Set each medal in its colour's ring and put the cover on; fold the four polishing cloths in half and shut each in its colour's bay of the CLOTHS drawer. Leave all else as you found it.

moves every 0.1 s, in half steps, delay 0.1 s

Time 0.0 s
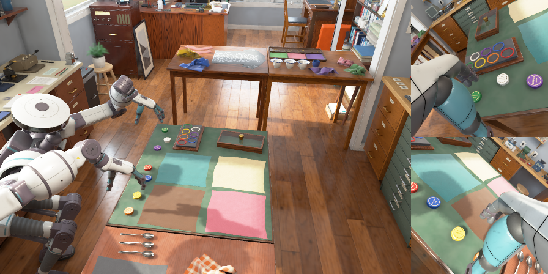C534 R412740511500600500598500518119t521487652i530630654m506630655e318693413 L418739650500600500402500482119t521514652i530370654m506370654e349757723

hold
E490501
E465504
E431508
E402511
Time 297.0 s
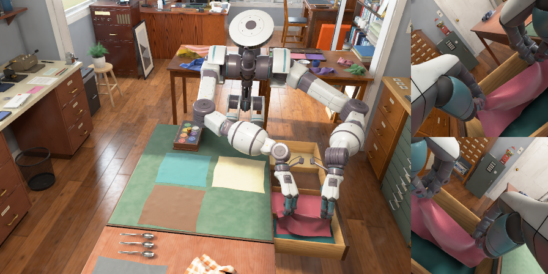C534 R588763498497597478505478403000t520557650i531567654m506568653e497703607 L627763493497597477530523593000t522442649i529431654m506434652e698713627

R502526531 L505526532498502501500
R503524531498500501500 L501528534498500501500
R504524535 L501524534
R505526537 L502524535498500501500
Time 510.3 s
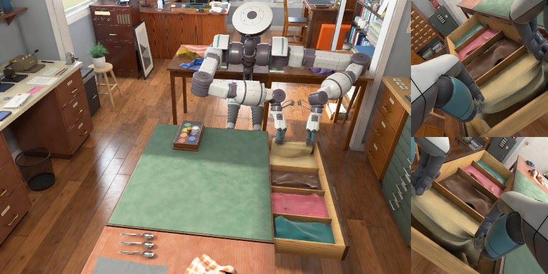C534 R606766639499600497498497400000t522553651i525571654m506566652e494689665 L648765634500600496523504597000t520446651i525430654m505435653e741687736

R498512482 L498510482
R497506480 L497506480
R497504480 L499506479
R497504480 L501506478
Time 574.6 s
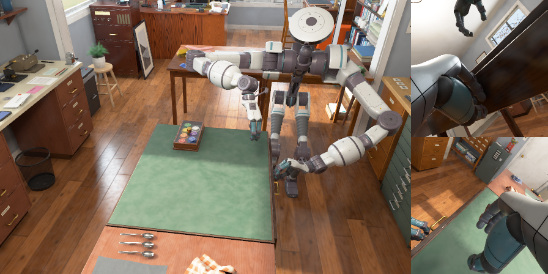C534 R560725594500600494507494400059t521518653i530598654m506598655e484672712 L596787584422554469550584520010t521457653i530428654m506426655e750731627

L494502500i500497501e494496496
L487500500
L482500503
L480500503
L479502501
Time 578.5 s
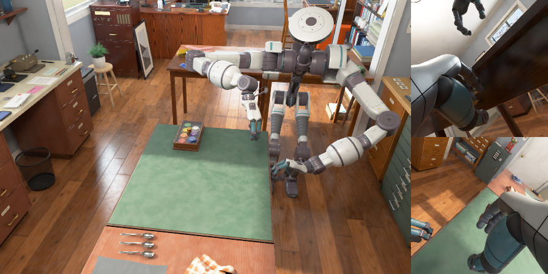C534 R560725594500600494507494400059t521518653i530598654m506598655e484672712 L596788583422554468550584520036t521467653i531404655m506417655e750730627

L562482500t501510500i499499499m500490500e551472515
L561478503t501511500i500493500m500489500e553468517
L559474504t500512500i500490500m500489500e551468517
L557474504t500512500i500489500m500489500e549468518
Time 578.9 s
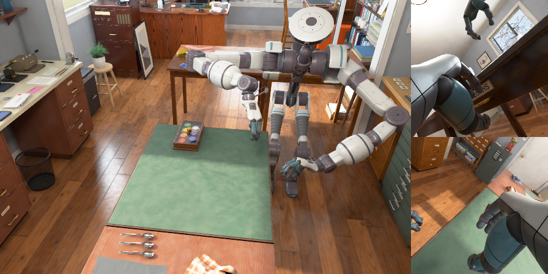C534 R560725594500600494507494400059t521518653i530598654m506598655e484672712 L609785583422554468550584520051t521477653i530406654m506406655e761724630

L559474504t500512500i500489500m500489500e547466519
L559474504t500508500e548464520
L555470503501500497500
L550468503502498495500
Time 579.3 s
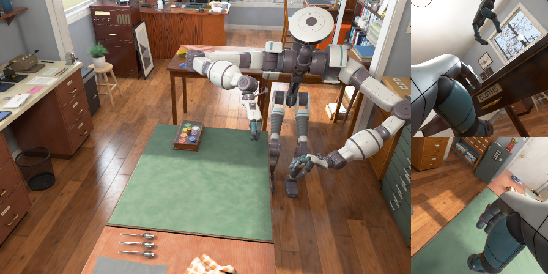C534 R560725594500600494507494400059t521518653i530598654m506598655e484672712 L622779584422554468550584520078t521491653i530393655m506393655e771718634

L543460507505494492500
L540450511508490486500e554466535
L537446514507490485500e554460535
L538446516507490485500e549458535
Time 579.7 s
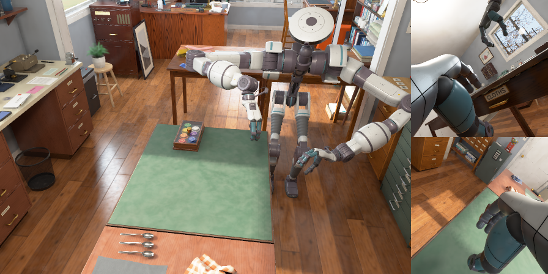C534 R560725593500600494507494400059t521518653i530598654m506598655e484672712 L632771585427560467554580525080t521492653i530392655m506392655e782711641

L535446515508492486500e541454530
L531448514508492486500
L526456512507494489500
L521466509505494490500
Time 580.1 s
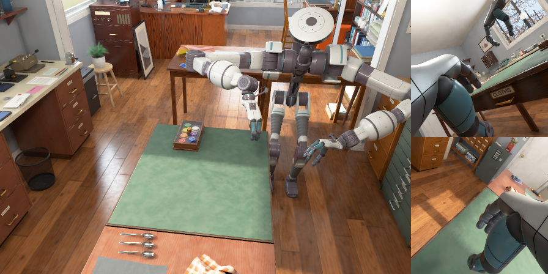C534 R560725594500600494507494400059t521518653i530598654m506598655e484672712 L640761588436569465560573533080t521492653i530392655m506392655e791701647

L517478506504496492500
L510484505502498495500
hold
hold
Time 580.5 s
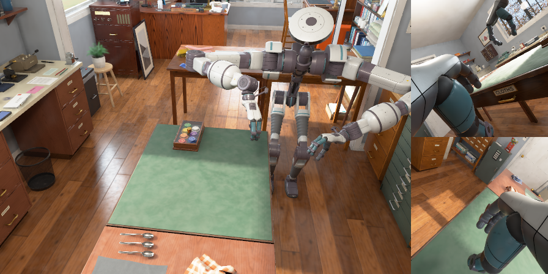C534 R560725594500600494507494400059t521518653i530598654m506598655e484672712 L643755590441573465563568537080t521492653i530392655m506392655e794692648

hold
hold
hold
hold
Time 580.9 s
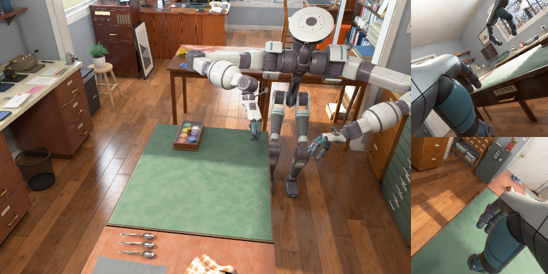C534 R560725594500600494507494400059t521518653i530598654m506598655e484672712 L644755590441573466563568537080t521492653i530392655m506392655e794691648

hold
hold
hold
hold
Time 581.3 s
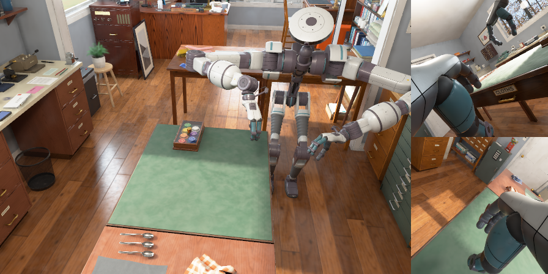C534 R560725594500600494507494400059t521518653i530598654m506598655e484672712 L643755590441573466563568537080t521492653i530392655m506392655e794691648

done
